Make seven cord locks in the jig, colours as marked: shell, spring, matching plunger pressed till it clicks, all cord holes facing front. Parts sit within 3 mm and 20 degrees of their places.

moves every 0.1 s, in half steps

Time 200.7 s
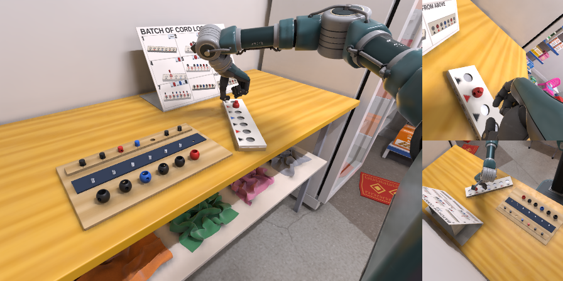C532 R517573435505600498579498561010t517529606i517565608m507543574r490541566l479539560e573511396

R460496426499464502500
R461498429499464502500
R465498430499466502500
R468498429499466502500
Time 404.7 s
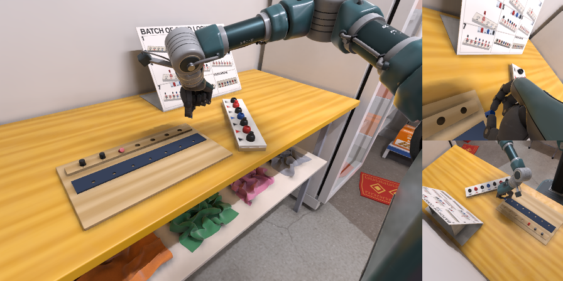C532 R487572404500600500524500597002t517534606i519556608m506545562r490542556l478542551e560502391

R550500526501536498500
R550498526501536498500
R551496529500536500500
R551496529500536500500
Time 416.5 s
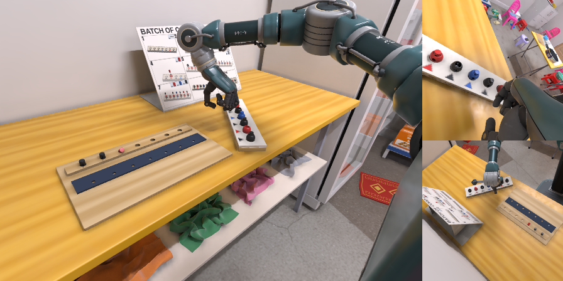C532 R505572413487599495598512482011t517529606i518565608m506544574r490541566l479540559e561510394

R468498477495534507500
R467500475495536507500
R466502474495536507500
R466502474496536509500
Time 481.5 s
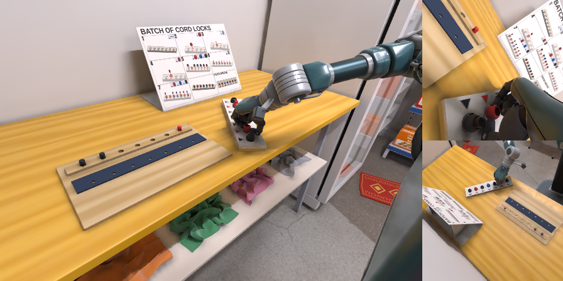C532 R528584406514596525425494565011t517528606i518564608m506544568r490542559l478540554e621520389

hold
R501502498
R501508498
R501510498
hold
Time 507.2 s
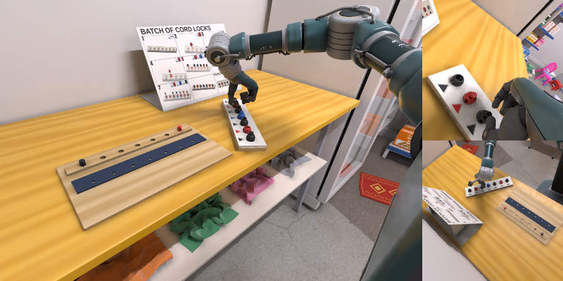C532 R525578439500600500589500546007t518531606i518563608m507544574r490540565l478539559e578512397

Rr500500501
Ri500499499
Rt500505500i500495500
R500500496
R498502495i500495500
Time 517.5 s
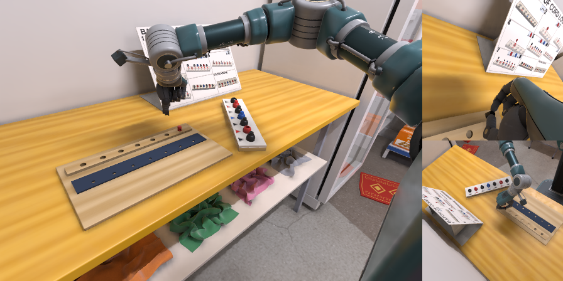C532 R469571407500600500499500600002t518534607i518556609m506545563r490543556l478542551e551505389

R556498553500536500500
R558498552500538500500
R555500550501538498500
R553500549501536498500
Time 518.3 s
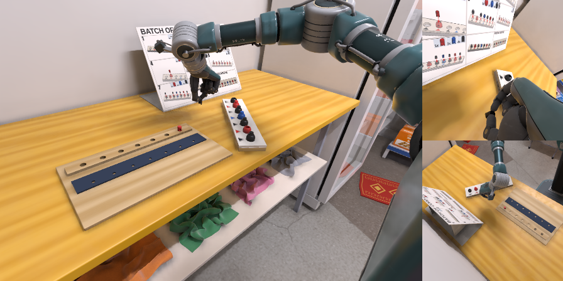C532 R493571431500600499552501585002t518534607i518556609m506545563r490543556l478542551e560508393

R552500551503536499500
R552498551502536501500
R556498553500538500500
R557500553500538500500
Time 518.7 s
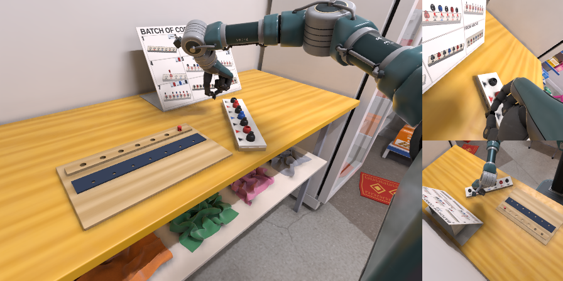C532 R505571443500600500574501567002t518534607i518556609m506545563r490543556l478542551e562510394

R559500554501536498500
R560498557501532498500
R565498561500526500500
R560498557502518501500
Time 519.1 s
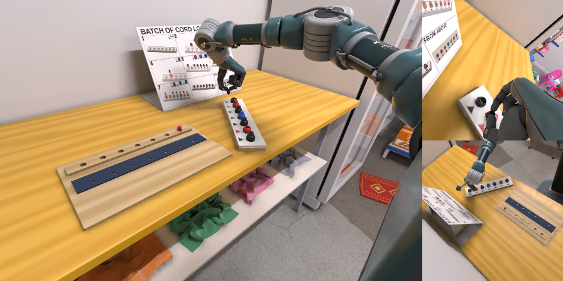C532 R518572456500600499587501549002t518534607i518556609m506545563r490543556l478542551e563513395

R543498541503510499500
R523500521
R508500506
hold
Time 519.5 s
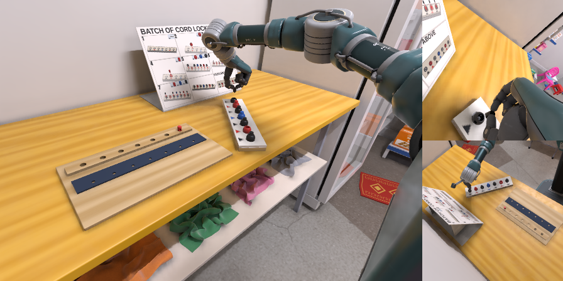C532 R523572461500600500588500547002t518534607i518556609m506545563r490543556l478542551e564514395

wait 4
R499496497
hold
R500498496
Ri502493495
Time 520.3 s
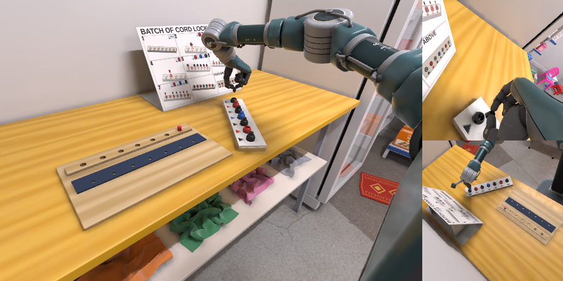C532 R523572461500600500588500547002t518534607i518556609m506545563r490543556l478542551e564514395

hold
R501500498
R501508498499502497500
R503516497501504494500
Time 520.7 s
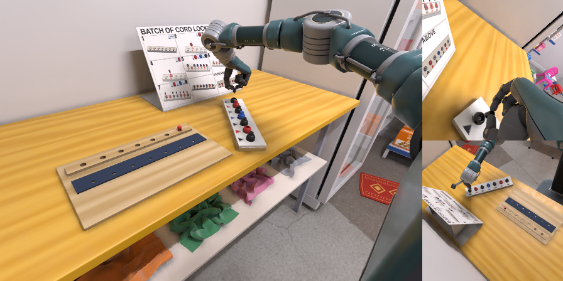C532 R523573461502600500589499546002t518534606i520556608m506545563r490543556l478542551e563515395

R503520497501504492500
R502518496501504492500
R501514498
R501506498
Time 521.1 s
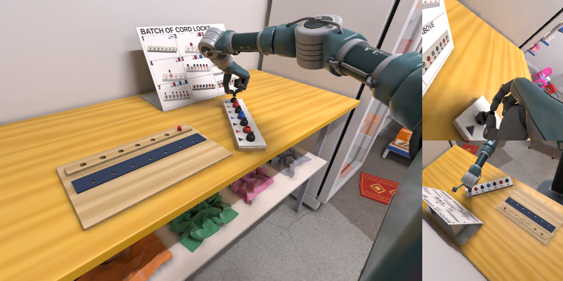C532 R523577462506600500590494544002t518534606i520556608m506545563r490543556l478542551e560518395

R502502496500500500500
hold
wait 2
R499498497
hold
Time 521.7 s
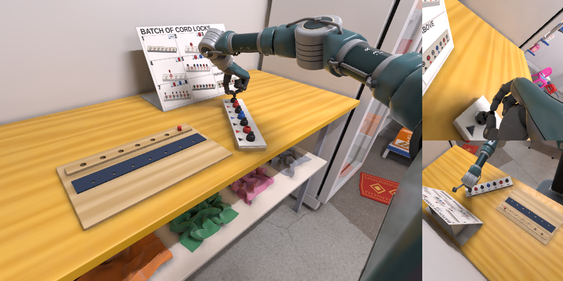C532 R523577462506600500590495544002t518534606i520556608m506545563r490543556l478542551e559518395

R499500497
hold
hold
hold
R500500496
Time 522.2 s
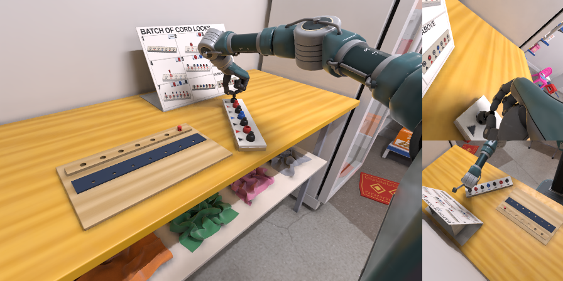C532 R523577462506600500590495544002t518534606i520556608m506545563r490543556l478542551e559518394

R500504496t502506498
R500508496
R500510496
R500510496
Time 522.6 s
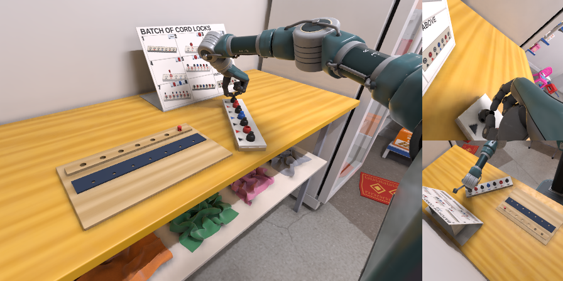C532 R523580461506600500590495544002t519534607i520556608m506545563r490543556l478542551e559519395

R499508497
R499508497
hold
hold
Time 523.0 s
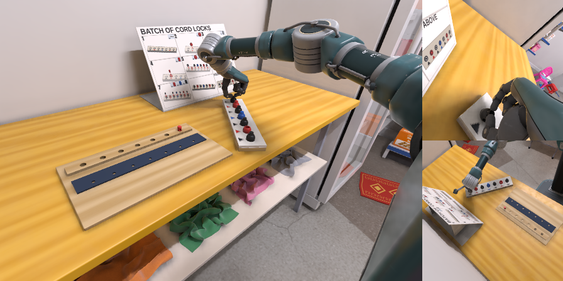C532 R523581461506600500590495544002t519534607i520556608m506545563r490543556l478542551e558520394

R502498496
hold
hold
hold
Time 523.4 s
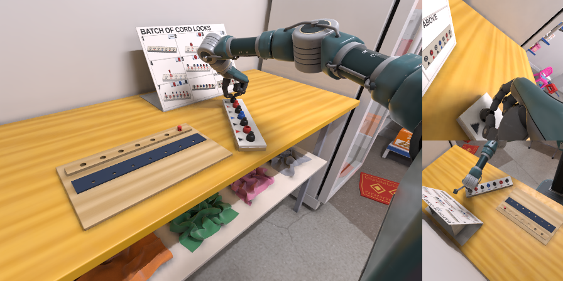C532 R523581461506600500590495544001t519534607i520556608m506545563r490543556l478542551e559520395

hold
hold
hold
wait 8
Ri500495497
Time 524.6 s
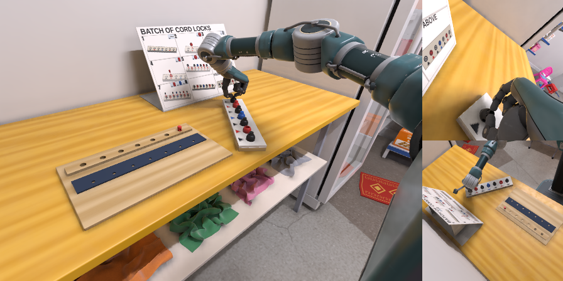C532 R523581461506600500590495544001t519534607i520556608m506545563r490543556l478542551e559520395

Rt500502499i500498499
R501498498t500499500i501500500
Ri500501500
Rt500498500i500502500
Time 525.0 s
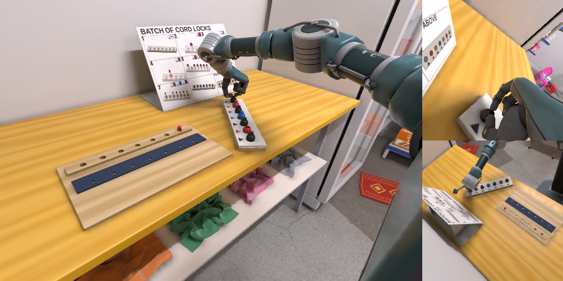C532 R523581462506600500590495544003t519533607i520557608m506545563r490543556l478542551e558520394

Rt500497501i499503500
Rt500495500i500505500m500500501
Rt499495501i499507500m500499505r500499502l501498503
Rt499498500m500500506r500498506l500498505
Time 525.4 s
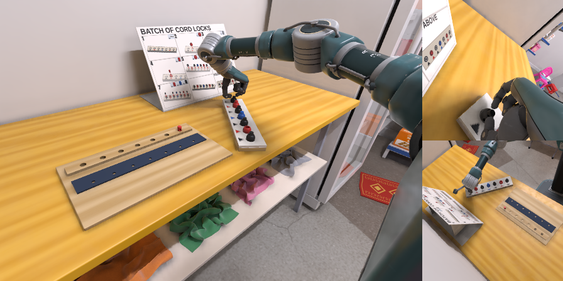C532 R523581462506600500590495544010t519528607i519562608m506544564r490543556l478541551e558520394

Rt499500500i499503500m500500506r500498504l500499504
Rt499501499i499501500m500500506r500498506l500499502
Rm500499505r500499505l500500502
hold
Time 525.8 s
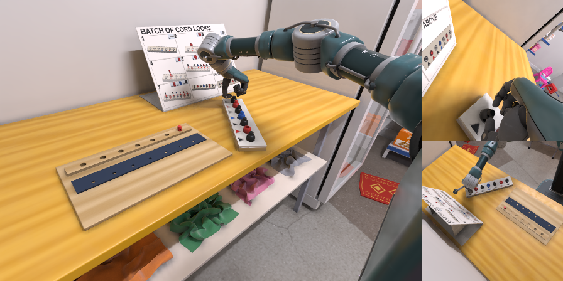C532 R523581462506600500590495544011t518528607i518565608m506544572r490540563l478539556e558520395

R500486496m500500502
R499472493r500500501l501500502
R486466481500492500500
R475468467500480500500
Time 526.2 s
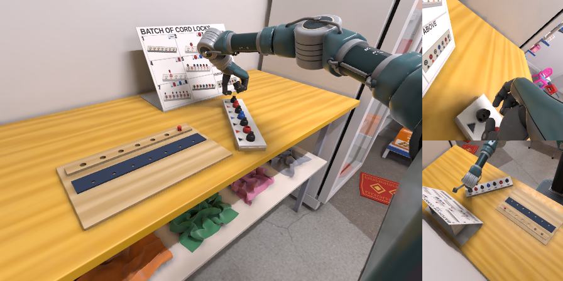C532 R521576460506600500589495546011t517528606i518565608m506544574r490540566l479539558e560517395

R470476463500472500500l500500501
R472484464497466501500l500500501
R474492465497464501500
R475494467499464502500
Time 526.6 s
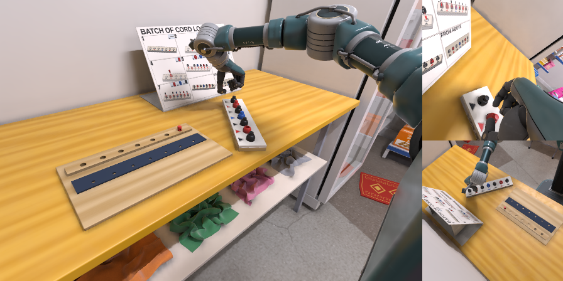C532 R515573453505600501575495566011t517528606i518565608m506544574r490540566l479539559e566512395

R473496466499462502500
R473498466497462501500
R474498465498464499500
R474498465500464500500
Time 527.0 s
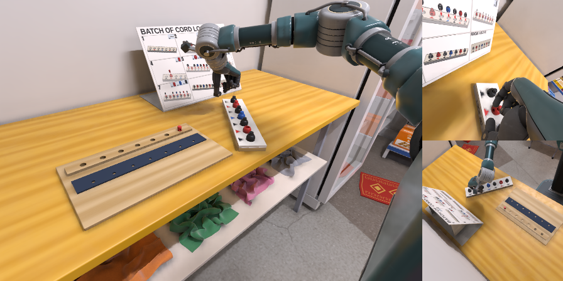C532 R509572446505600501554496584011t517528606i518565608m506544574r490540566l479539559e571510396

R472498464499464502500
R472498464499464502500
R474498465497464501500
R474498465497462501500
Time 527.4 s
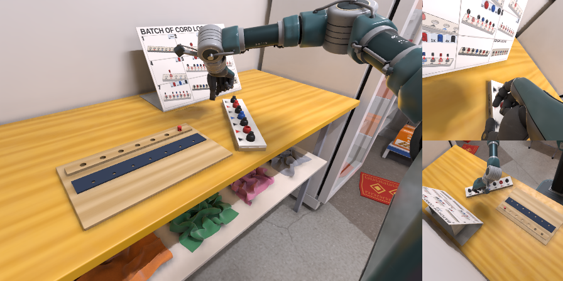C532 R503572439504600502528497596011t517528606i518565608m506544574r490540566l479539559e575509396

R473498466499462502500
R473500466499464502500
R473500466499464502500
R472498468499464502500
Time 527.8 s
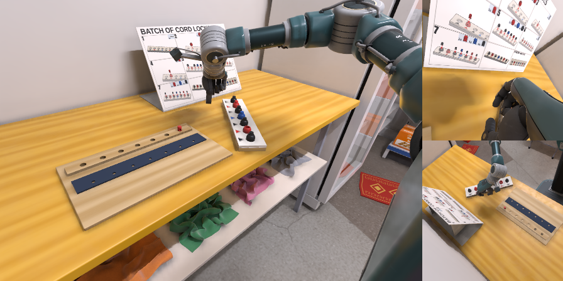C532 R497573432503600502500498600011t517528606i518565608m506544574r490540566l479539559e578509396

R473498466497464501500
R474498465498462499500
R474496465500462500500e509496500
R474496465499464502500e507494499
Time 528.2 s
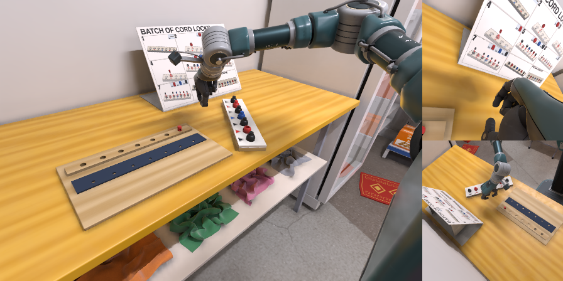C532 R491572425502600502472499596011t517528606i518565608m506544574r490540566l479539559e580508396

R473498466499464502500
R474500469497464501500
R475502467497464501500
R477502464499462502500
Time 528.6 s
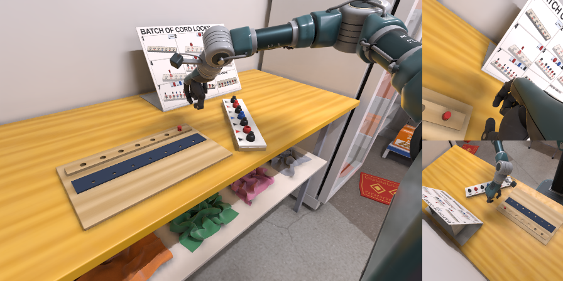C532 R486572418501600501447500585011t517528606i518565608m506544574r490540566l479539559e581508396

R477504464499462502500
R475508467499464502500
R471516466499466502500
R470524463497466501500
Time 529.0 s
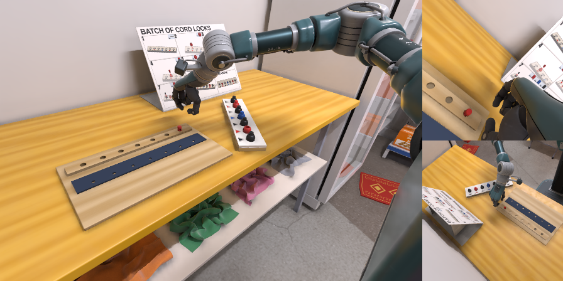C532 R480575411500600501426500567011t517528606i518565608m506544574r490540566l479539559e580510397

R478530471497476501500
R488530484500490500500
R495522491
hold
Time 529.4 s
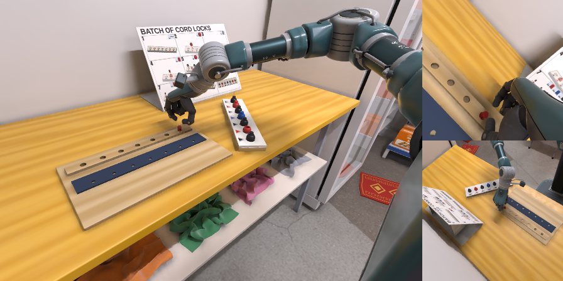C532 R476581407501600500419501558011t517528606i518565608m506544574r490540566l479539559e578513397

hold
hold
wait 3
R500500500
hold
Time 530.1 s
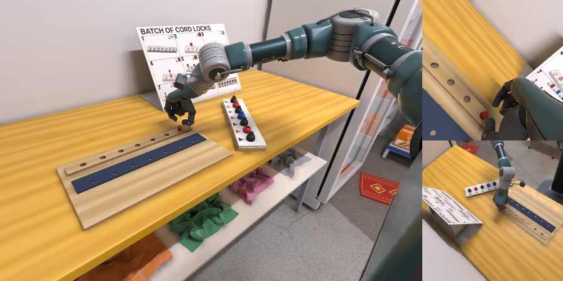C532 R477581407501600500419501559011t517528606i518565608m506544574r490540566l479539559e578513397

hold
hold
R499508493t500499500i500501500
R496516489500502500500
R497520492
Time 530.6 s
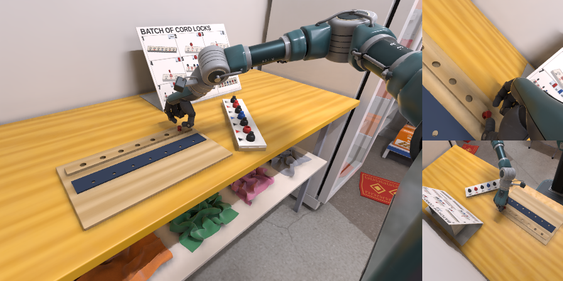C532 R476583406501600500419501559012t517528606i518566608m506544574r490540566l479539559e577514397

R499516497
R501510498
R501502498
hold
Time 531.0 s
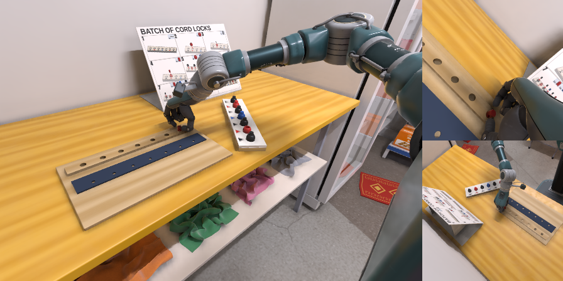C532 R476585406501600500419501559012t517527606i518566608m506544574r490540566l479539559e576515397

hold
Rt500505500i500495500
hold
Ri500495500
Rt500502500i501495500
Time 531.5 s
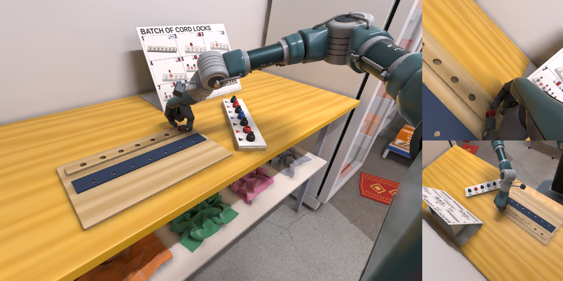C532 R476585406501600500419501559006t517532606i518562608m507544574r490540566l479539559e576515397

Rt500501500i501495500
Rt500502500i501495500
Rt500503500i500495500
Rt500500499i500499499
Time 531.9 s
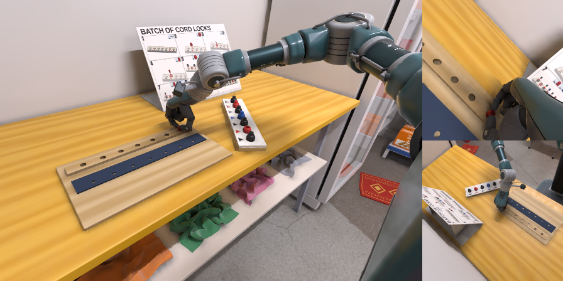C532 R476585406500600500419501559002t517533607i519557609m507544574r490540566l479539559e576515397

Rt500502498i500497498m500500498r500500499l500500499
Rt501505497i501495496m500500497r500500497l500500497
Rm500500497l501500497
Rt501506498i501494497m500500497r500500497
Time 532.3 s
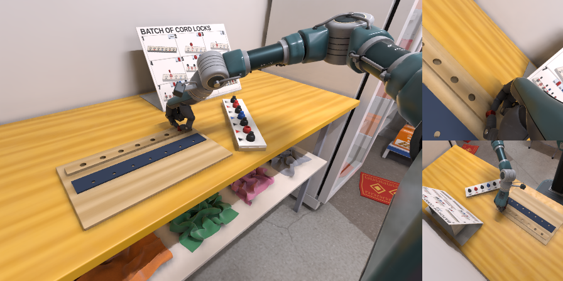C532 R476585406501600500420501559001t518534606i519557608m507544571r490540563l479539557e576515397

Rm500500497r500500497l501501498
Rm500500497l500500498
Rm500500497r500500497l500500498
R501490498m500500497r500500497l500500498
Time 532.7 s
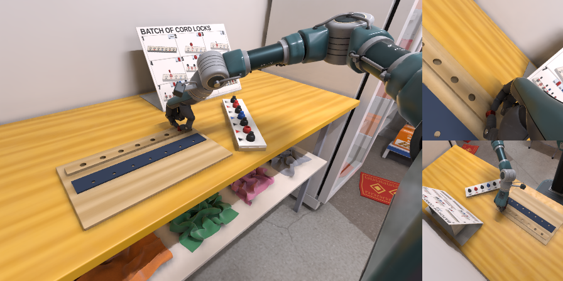C532 R476585406501600500419501559001t518534606i518556608m507544568r490540561l479540555e576515397

R500474500
R504460500502510501500m500500497r500501498l500501498
R513454499502524501500e506474496
R520458498500532500500e504474495
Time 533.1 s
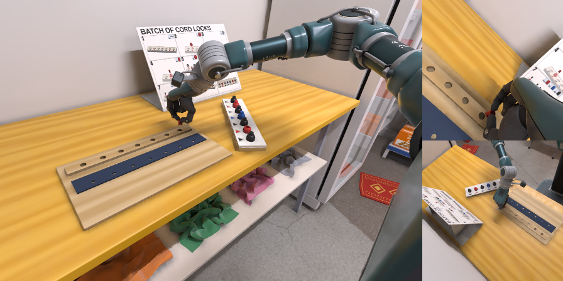C532 R477578407500600500425500566001t518534606i518556608m507544565r490541558l479541552e578512397

R525470498500536500500m500501498r499501499l500501499e506480496
R526480496500538500500
R528486495500538500500
R529488493501536498500r500501499
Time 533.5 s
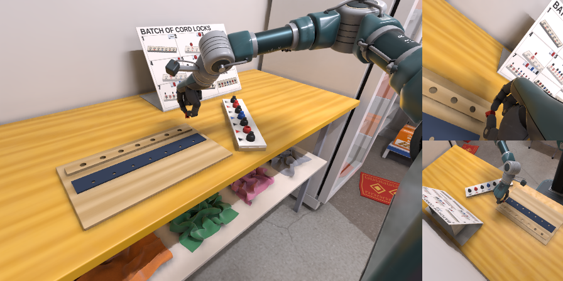C532 R483573406499600500446500584002t518534606i518556608m507545563r490541557l478542551e579508396

R532490497501538498500
R531492494500538500500
R531492494500538500500
R533494495499538497500
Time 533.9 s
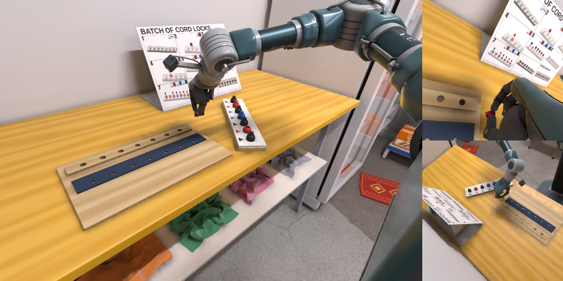C532 R490571406499600500472500596002t518534606i518556608m507545563r490542556l478542551e579507396

R532498497499536497500
R530500496501536498500
R528498495501538498500
R528498495500538500500
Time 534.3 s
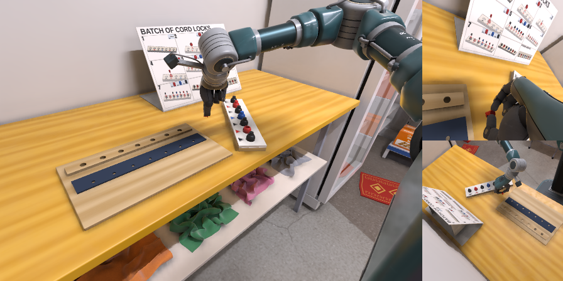C532 R497571406500600500501500600002t518534606i518556608m507545563r490542556l478542551e577506395

R530500496500538500500e495492498
R531500498501538498500e496492498
R531498498501538498500
R531500498501538498500
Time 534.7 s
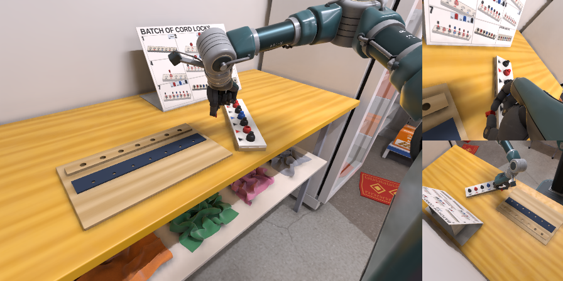C532 R504571405500600500529500596002t518534606i518556608m507545563r490542556l478542551e576505395

R529502498500536500500
R529500498500536500500
R532496497498538499500e497488497
R531496494498538499500e496480494
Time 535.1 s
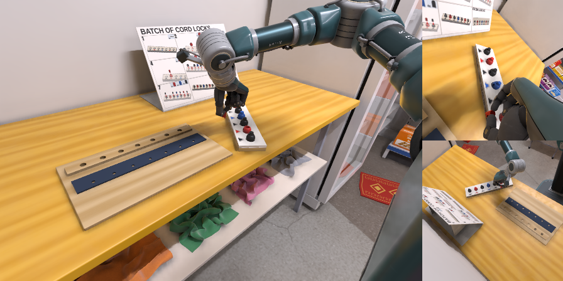C532 R511571405500600500555500584002t518534606i518556608m507545563r490542556l478542551e576504395

R531496494501538498500e502486496
R532496497501538498500e503490497
R533496499500538500500e504484495
R536496498500538500500e508490497
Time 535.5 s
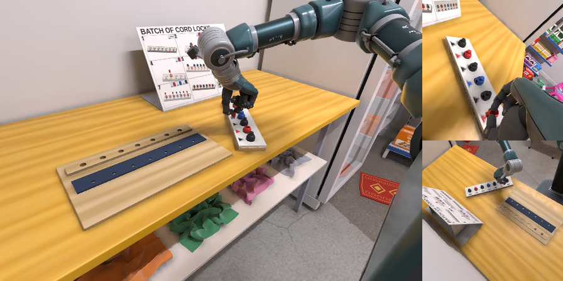C532 R518571405500600500577500564002t518534606i518556608m507545563r490542556l478542551e577501394

R541500496500536500500
R544502495500528500500
R542502494501516498500
R528500495
